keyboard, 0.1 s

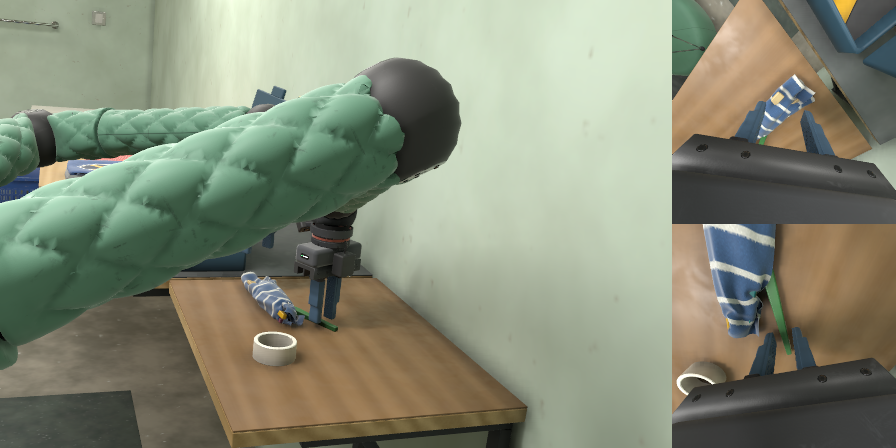R 26 454 1199, 0 100 0, 69 0 72, 24. L -103 384 1331, 0 100 0, 58 0 81, 50. Camera 476, 3 24 97, 99 -11 0

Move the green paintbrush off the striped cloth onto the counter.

R> f1
